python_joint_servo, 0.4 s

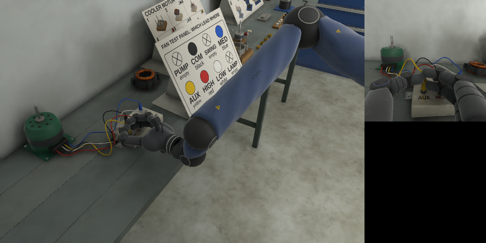R joints 110 24 -125 96 -64 -69 -90, 1057 -224 70, 93 -36 -10, -36 -93 2, 0, tips 0 -14 159, 15 2 160, -15 11 160. Torso joints 454. Base. Camera 654 476 725, 23 -74 -63, -96 -29 -1
arm.servo_j([1.924, 0.427, -2.175, 1.673, -1.115, -1.199, -1.567])
arm.gripper.move(0.000)
arm.move_thumb(0.000, -0.014, 0.159)
arm.move_index(0.015, 0.002, 0.160)
arm.move_middle(-0.015, 0.011, 0.160)
torso.move(0.454)
base.move(0.000, 0.000, 0.000)

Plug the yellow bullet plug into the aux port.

arm.servo_j([1.910, 0.423, -2.191, 1.666, -1.091, -1.208, -1.570])
arm.move_thumb(0.000, -0.004, 0.153)
arm.move_index(0.015, -0.004, 0.157)
arm.move_middle(-0.015, 0.002, 0.156)
